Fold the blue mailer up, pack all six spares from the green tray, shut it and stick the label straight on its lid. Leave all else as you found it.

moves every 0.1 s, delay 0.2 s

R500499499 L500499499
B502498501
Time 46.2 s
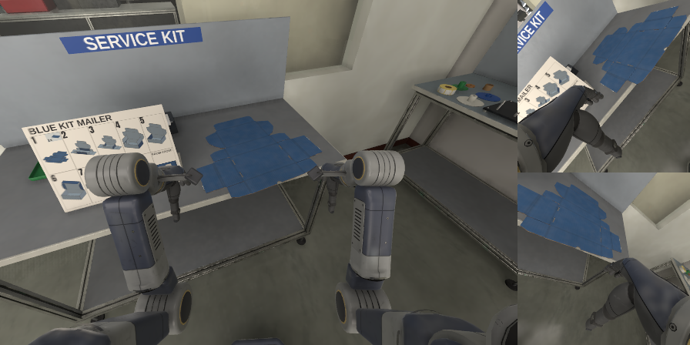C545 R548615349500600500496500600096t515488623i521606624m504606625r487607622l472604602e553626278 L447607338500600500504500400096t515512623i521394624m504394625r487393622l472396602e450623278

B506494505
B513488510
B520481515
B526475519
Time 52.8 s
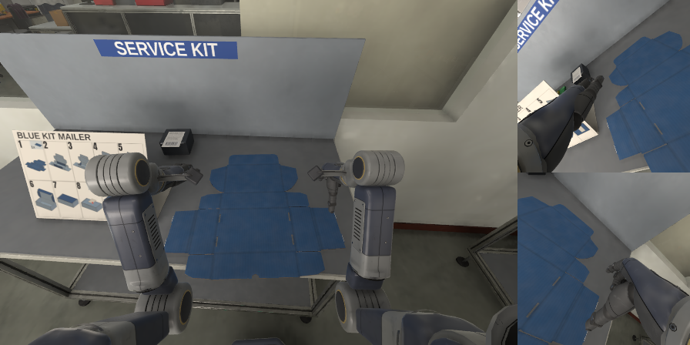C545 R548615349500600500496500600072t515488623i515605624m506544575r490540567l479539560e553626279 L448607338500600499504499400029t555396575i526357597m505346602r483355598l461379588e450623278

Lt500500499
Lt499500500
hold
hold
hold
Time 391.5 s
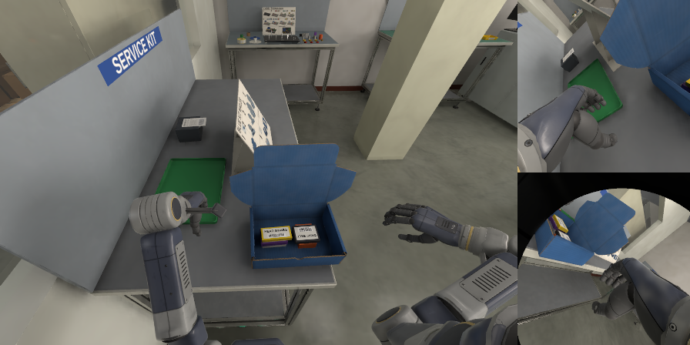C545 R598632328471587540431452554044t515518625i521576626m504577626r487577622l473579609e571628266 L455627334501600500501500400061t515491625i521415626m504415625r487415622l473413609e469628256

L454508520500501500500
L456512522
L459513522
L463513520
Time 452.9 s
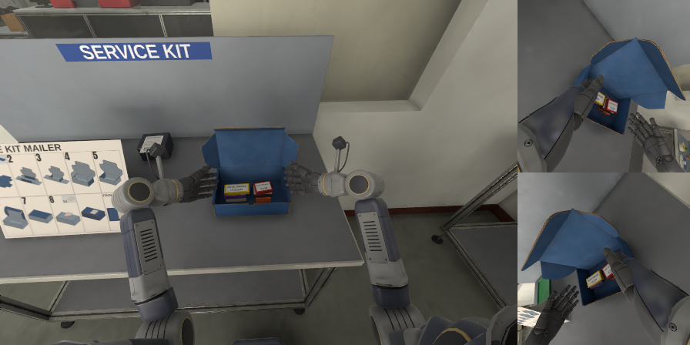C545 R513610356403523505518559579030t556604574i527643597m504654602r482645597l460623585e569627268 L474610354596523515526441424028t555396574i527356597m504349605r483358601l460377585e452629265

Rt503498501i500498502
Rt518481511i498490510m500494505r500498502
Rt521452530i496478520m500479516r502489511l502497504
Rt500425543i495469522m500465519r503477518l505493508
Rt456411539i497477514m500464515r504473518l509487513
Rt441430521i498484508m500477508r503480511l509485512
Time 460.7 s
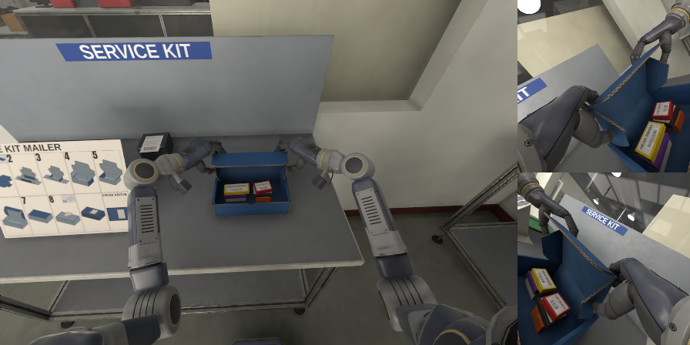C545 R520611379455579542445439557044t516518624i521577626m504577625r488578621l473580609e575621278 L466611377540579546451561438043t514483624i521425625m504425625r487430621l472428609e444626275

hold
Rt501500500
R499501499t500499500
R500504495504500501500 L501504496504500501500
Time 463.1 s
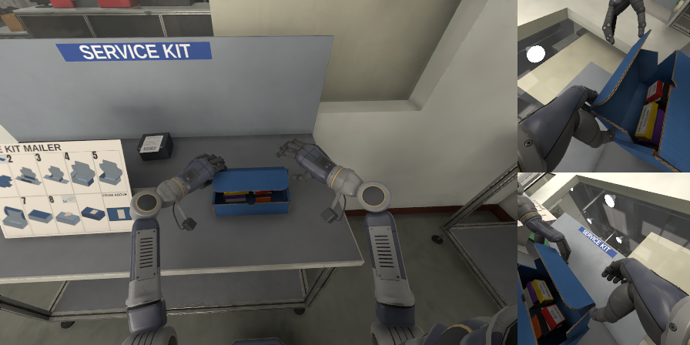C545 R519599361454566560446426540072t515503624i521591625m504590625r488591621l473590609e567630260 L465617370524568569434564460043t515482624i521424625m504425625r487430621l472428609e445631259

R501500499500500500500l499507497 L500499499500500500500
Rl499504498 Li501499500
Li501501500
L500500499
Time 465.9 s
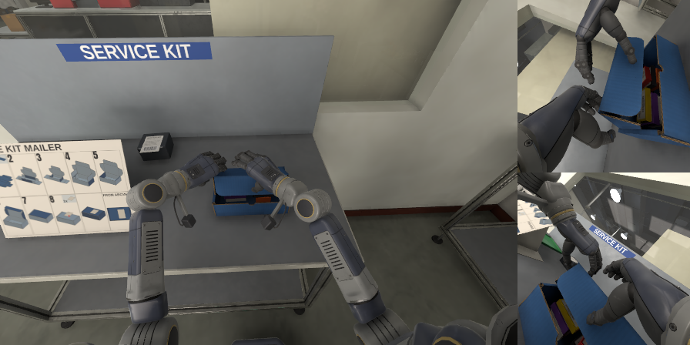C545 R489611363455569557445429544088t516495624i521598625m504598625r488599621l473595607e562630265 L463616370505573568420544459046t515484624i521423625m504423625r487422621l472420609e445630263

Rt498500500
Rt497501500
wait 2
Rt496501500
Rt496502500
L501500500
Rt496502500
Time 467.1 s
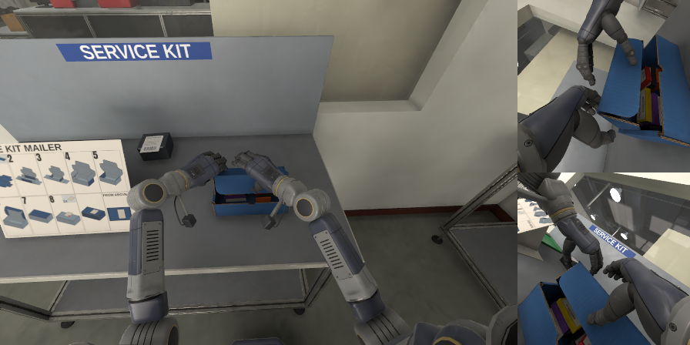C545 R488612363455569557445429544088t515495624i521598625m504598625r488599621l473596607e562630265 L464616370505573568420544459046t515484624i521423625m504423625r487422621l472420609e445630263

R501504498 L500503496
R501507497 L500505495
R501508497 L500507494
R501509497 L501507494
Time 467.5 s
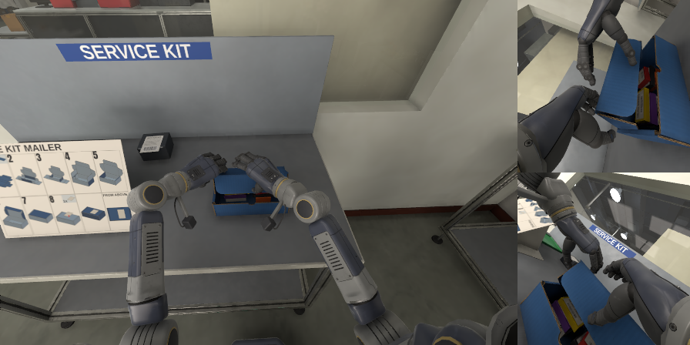C545 R489613363455569557445429543087t514496624i521598625m504598625r488599621l473596607e562630264 L463617369505573568420544459046t515484624i521422625m504423625r487422621l472420609e445630262

R501510498 L500507494
R500509498 L501508495500501501500i501502500
R500508497t498500501 L501507496
R501507498 L501506496i501503500
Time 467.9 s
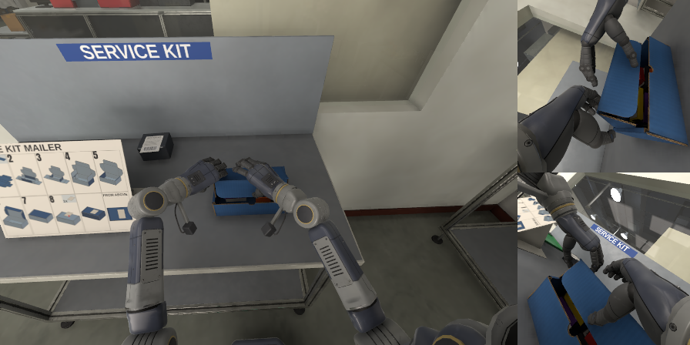C545 R489617362455569557445428543087t514496624i521598625m504598625r488599621l473596607e561631261 L463620367505573568420544459047t515484624i520421625m504423625r487422621l472420609e445631259

R501504499t499501500 L501504497500500500500
R501502500
hold
R500499500t498502500 Li501502500
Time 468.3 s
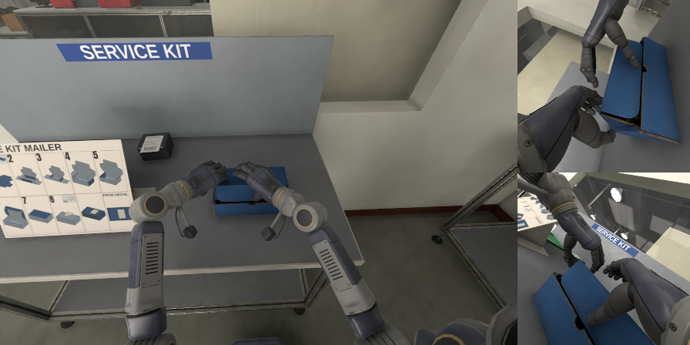C545 R489620361455569557445428543089t515495625i521598625m504598625r488599621l473596607e560632258 L464623366505573568420544459046t515484624i521422625m504423625r487422621l472420609e445632257

L500500499i501502500
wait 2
Rt498503500 L500501498
L501503498500500501500
L501505497
L501508496500500502500
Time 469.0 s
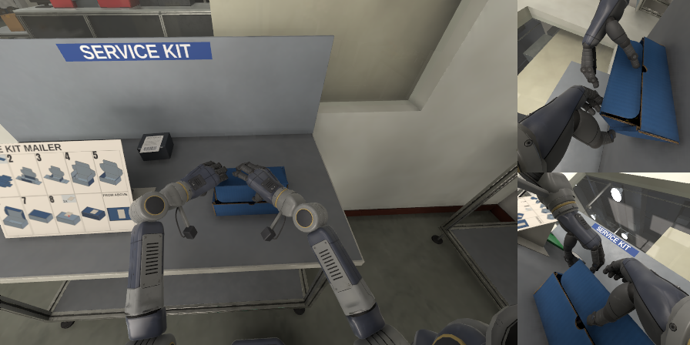C545 R489621361455569557445429543089t515494624i521598625m504598625r488599621l473596607e560632258 L464623366505573568420544459046t515484624i521422626m504423625r487422621l472420609e445632256

R502496497500500501500t497504501 L501509496
R504494495t497505501 L501508496499501502500i501503499
R508492494 L501508496499501502500
R512491494t499505500i500497500m500497500r500497500l500501500 L501509496499500502500
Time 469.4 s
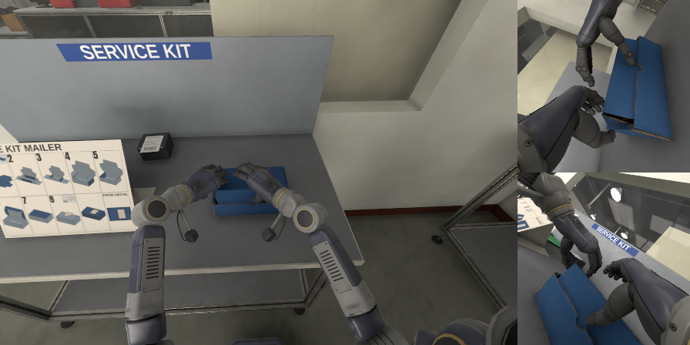C545 R489620360455569557446428544089t515494624i521598625m504598625r488599621l473596607e560632257 L464625365504573569419542459046t515484624i521422626m504423625r487422621l472420609e445632254

R519488494t501506501i500497501m500498500 L501509496500500503500i501504500
R525485495t502512501i500493501m500496500r500494500l500498501 L500508497
R532484498t501501500i500498500r500496500l500498501 L500508497499501502500
R537484501t501500499i500495499m500495500r500495500l500497501e510498504 L500508498499500502500
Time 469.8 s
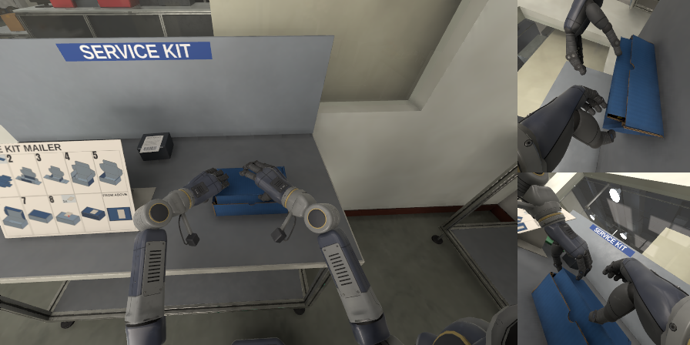C545 R496616358455569557446428544080t514501625i521596626m504596625r488596621l472596606e559632254 L464629364501573568418540459046t515484624i521422625m504423625r487422621l472420609e445633252

R540485504t500499499i500499499m500495500r500495500l500496502 L500507498i500504500
R540487506t500505500i500495500m500492500r500495500l500493502 L500505499
R540490508t500502500i500499500m500498500r500495500 L500503499500500501500
R539494509t500507500i500495500m500499500r500496500
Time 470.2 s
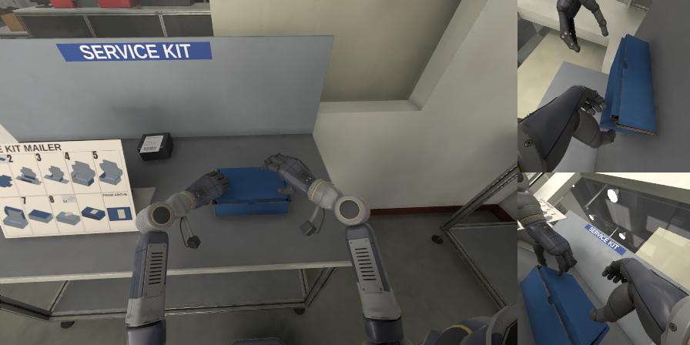C545 R512609359455568557446428543071t515505625i521591625m504590625r488589621l472592608e562632255 L464631364501573568417538459046t515484624i521423625m504423625r487422621l472420609e445633251

R537497508t500501500i500498500m500497500r500497500l500497500
R533498508t500508500i500490500m500488500r500491500l500491500
R526498506t500510500i500489500m500488500r500495500l500491500 Li501502500
R519499504i500490500m500495500r500495500l500496500
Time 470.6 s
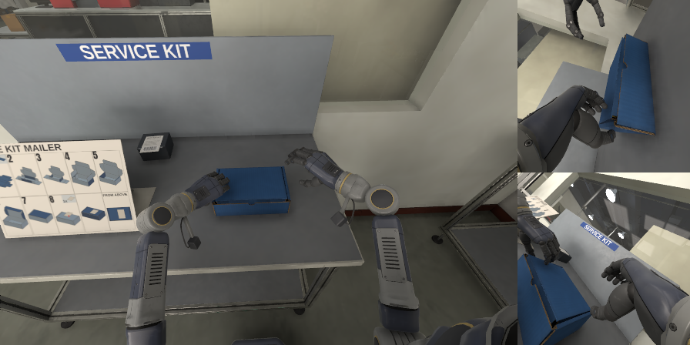C545 R529607362455568557446428543062t515509625i521586626m504586625r488584621l473585609e568630258 L464632364500573568417538459045t515484624i521424625m504423625r487422621l472420609e445633250

R510500502t500503500m500496500r500495500l500498500
Rm500498500
Rt501508498i500495499m500495499r500497500 Li501501500
Rt500501500i500499500m500499500
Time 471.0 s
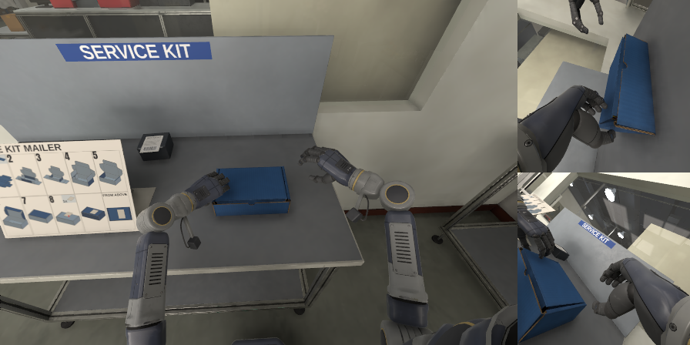C545 R536607364454569557446428543042t515518625i521575626m504576626r488576621l473578609e571629260 L464632364500573568417538459045t515484624i521424625m504423625r487422621l472420609e445633250

hold
hold
Rt500499500
hold
hold
R500500499
Li500500499
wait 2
Li500501500
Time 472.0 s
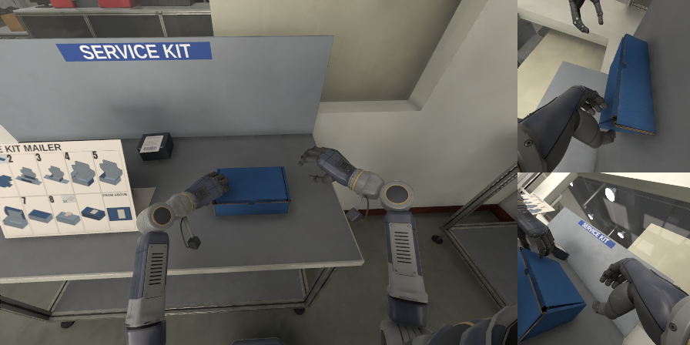C545 R536607364455569557446428543040t515519625i521574626m504574625r488575621l473577609e571629260 L464632364500573568417538459046t515484624i521423625m504423625r487422621l472420609e445633250

hold
L500501499i500501501
hold
L499502499
L499502500
L499502500
L500502500i501501500
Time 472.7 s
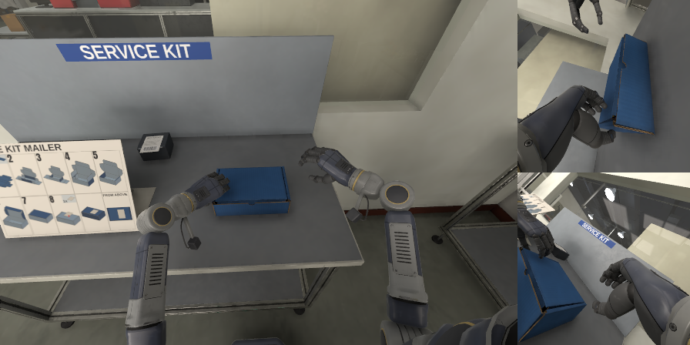C545 R536607364455569557446428543040t515519625i521574626m504574625r488575621l473577609e571629260 L464632364500573568417538459046t515484624i521423626m504423625r487422621l472420609e445633250

hold
L500502499
L499502499
L500502499
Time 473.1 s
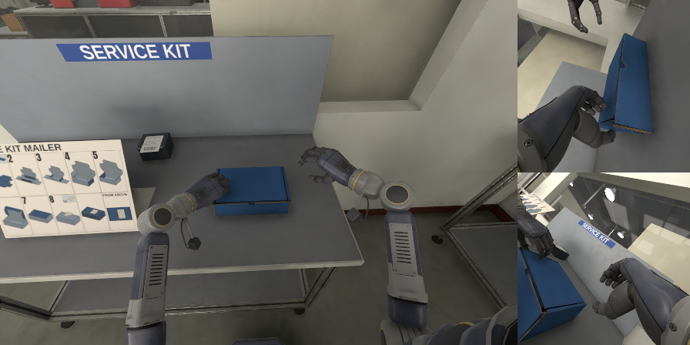C545 R536607364455569557446428543040t515519625i521574626m504574625r488575621l473577609e571629260 L464633364500573568417538459046t515484624i521423626m504423625r487422621l472420609e445633250

L500502499
Li501501500
L500502500
hold
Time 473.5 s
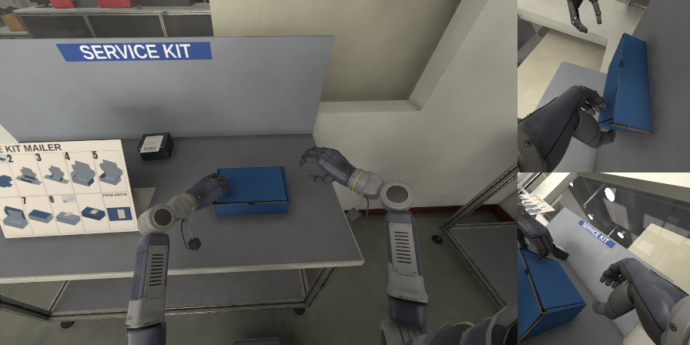C545 R536607364455569557446428543040t515519625i521574626m504574625r488575621l473577609e571629260 L464633364500573568417538459046t515484624i521423626m504423625r487422621l472420609e445633250

L500501499
hold
hold
L499494499500499500500
Rt500501500m500499500l500499500 L497486499501497499500t500499500
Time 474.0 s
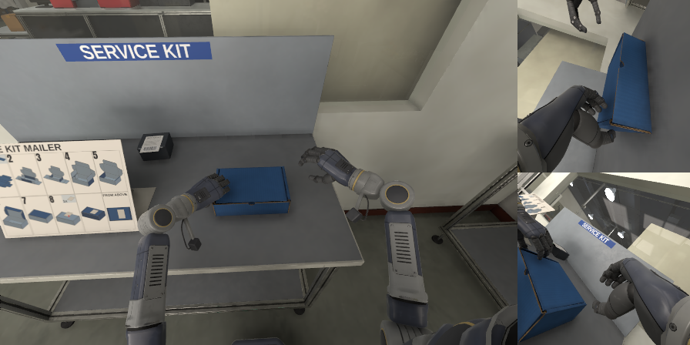C545 R536607364455569557446428543040t515519625i521574626m504574625r488575621l473577609e571629260 L464634364500573568417538459046t515484624i521423626m504423625r487422621l472420609e445633250

R499497501501498498500 L495480500503494498500
R498495503501496497500i500499500r500498500l500498500 L493478502504492497500i499501500r500501500l500501500
R496494505500494496500t500506499i500496499m500498499 L489479506505490497500i499500500
R495493507500493496500t500501500i500499500m500499500r500497500l500497500 L486480510506488497500i499501500
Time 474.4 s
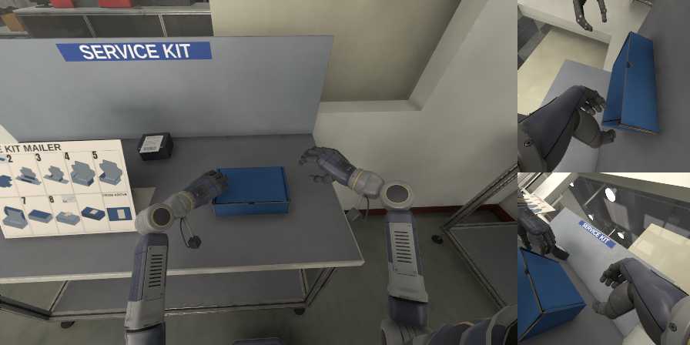C545 R536606365455569557444429542039t515520625i521574626m504573625r488575621l473577609e572628261 L463629364498572569420540456045t515483624i522424626m504423625r487422621l472420609e445633249

R495492508500492495500t500506499i500497500m500498500 L483483513506486496500t500499500m500501500
R496491508501492494500t500501500m500497500r500497500l500498500 L481485516507485495500m500500501r500501500l500501500
R496492508501492494500t500504500m500499500l500498500e516483522 L480487517507485495500t500495500i500503500m500501500
R495492508500491495500t501511498i500494499m500497499r500497500l500497500 L480488516507485496500t500499500i500501500
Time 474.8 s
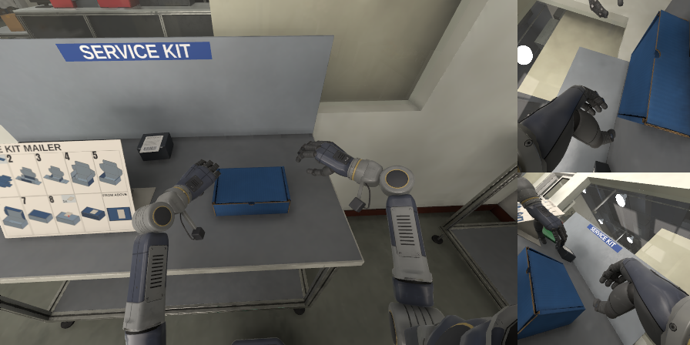C545 R534604368454572552436432536034t515523624i521571625m504572625r488572621l472574609e578624269 L456620368489567574431548446044t515483624i521425626m504423625r487423621l472421609e446633250

R494492508500491495500t500502500i500498500m500499500 L480488517507485496500m500502500
R494491509501492495500t500507498i500495499m500496499r500497500l500497500 L481488518507485495500t500501500r500501500l501501500
R495492509501492494500t499497501i500501500m500501500 L479487519507485495500
R495492509501491494500t500505499i500497499m500499500r500497500l500497500 L477488520507485496500i500501500
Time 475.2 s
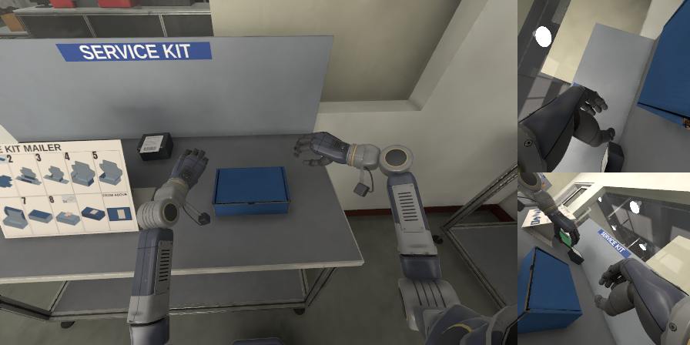C545 R532601372453576546426438527021t516531623i521566625m504569625r488569621l472571609e584616279 L447615377476560576448558437041t515481624i521426626m504424625r487424621l472422609e446632253

R495491509501491494500t500497502i500500501m500498501 L474491521506486496500t500499500i501500500m500501500r500501500l500501500
R495491508500492495500t500501500m500500501r500498500l500497500 L472493522506487496500i500501500
R495492508500492495500t501508498i500496499m500497499 L468495524506487496500
R495492509501492494500t500501500i500497500m500495500r500497500l500497500 L464497527506487497500r500501500l500501500
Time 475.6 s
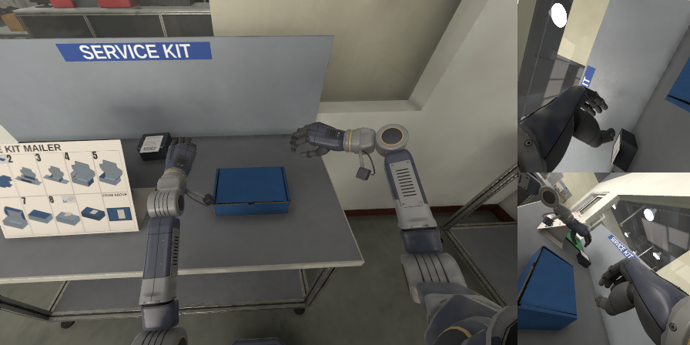C545 R530598376455579541418445515019t515532623i521564625m504568625r488565621l472568610e586608288 L437610386463555575468568434040t515481624i521426626m504425626r487425621l473423609e450631260

R495492509501491494500t500503500i500498500m500498500 L463498527506487497500t500499500m500501500
R495492508500491494500t499497502m500499501l500497500 L464498527506488496500i500501500
R495491508501492494500t500499500i500499500m500499500r500498500 L464498527505488496500t500499500
R495491508501492495500t500507498i500495499m500496499r500497500l500498500 L464498526505488497500r500501500l500501500
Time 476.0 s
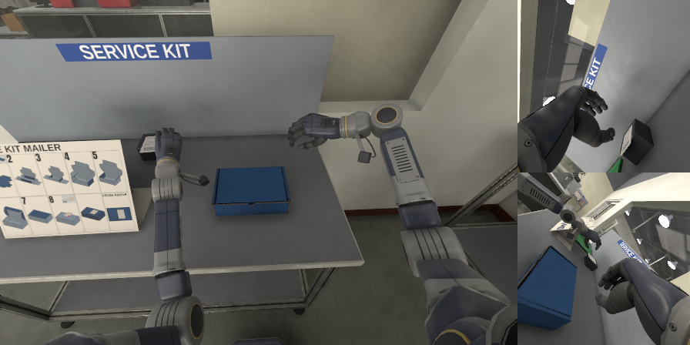C545 R528594380456583535412452504014t516534623i521562625m504564625r488563621l472565609e586598298 L421608398452551571485575436039t515480624i521427626m504426626r487426621l473424609e458625273

R496492508500492495500t499500500i501500500m500499500 L467498524505489497500t500499500
R496493506500493495500t500506498i500498499m500499499l500498500 L470498521504490497500
R496494504501495496500t500498502i500499501m500498501 L475498516503492498500
R497495502501496497500t500502500i500498500m500499500 L482497511503494498500
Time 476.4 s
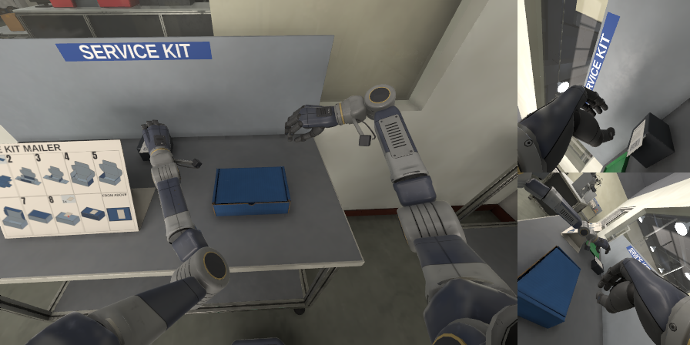C545 R527591384459586530409460492008t515537623i521559625m504562625r488560621l472562609e583588306 L406608410443549566500580441037t515480624i521428626m504427625r487427621l472425609e469608291

R498497500t501511496i500494498m500496499 L489497505502496499500
Rt500501500i500499500m500499500 L496498500
Rt501505498i500497499m500498499
Rt500495502i500502501m500501501
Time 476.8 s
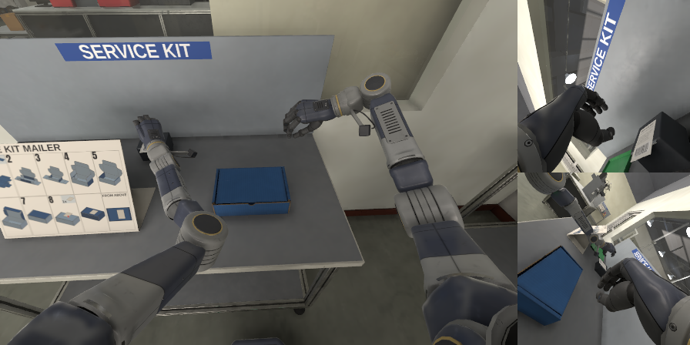C545 R526589386461588528408464486003t515540623i521557624m504560625r488559621l472561609e581583309 L398607416438548562508583444037t515479624i521428626m504427625r487427621l472425609e469595302

Rt499493502i500502501m500499501
hold
Rm500499500
hold
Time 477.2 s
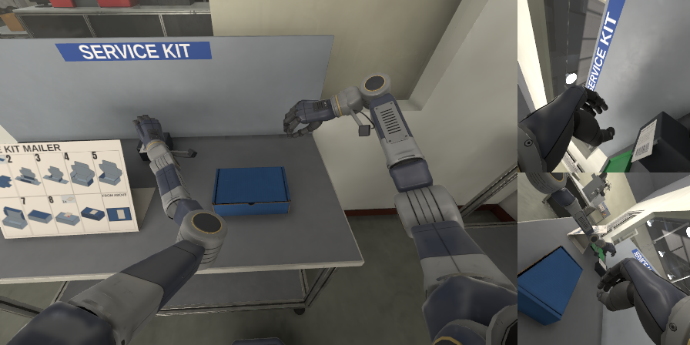C545 R526590386461588528408464486004t515539623i521557625m504559625r488559621l472561609e581583309 L398607416438548562508583444037t515479624i521428626m504427625r487427621l472425609e469595302

hold
L499499497
hold
hold
hold
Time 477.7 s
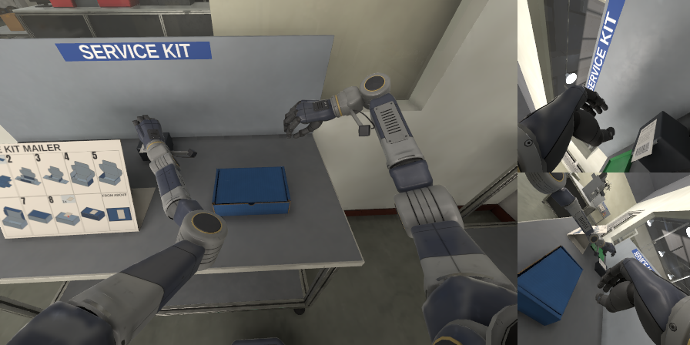C545 R526590386461588528408464487008t515535624i521558625m504558625r488559621l472561609e581583309 L397607416438548562508583444037t515479624i521428626m504427625r487427621l472425609e469596302

R500501499 L499501499
R500506499e500503501 L499506499e497508501
R499514498e500512501 L500514498e498516501
R500520498e499519501 L500521498e498519501
R500524499e498521500 L500524499e497519501
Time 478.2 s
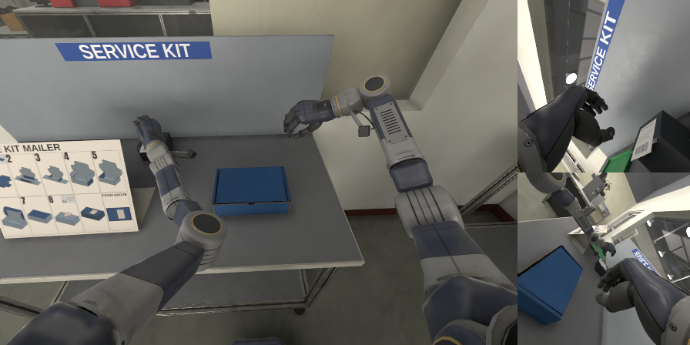C545 R526590386461588528408464486008t515535624i521558625m504558625r488559621l472561609e581583309 L397607416438548562508583444037t515479624i521428626m504427625r487427621l472425609e468596301

R500523499e498520501 L499522499e497519502
R499519499e498518502 L499519498e498519502
R499518498e498518502 L499519498e499518502
R500518498e499518501 L500518498e499518502
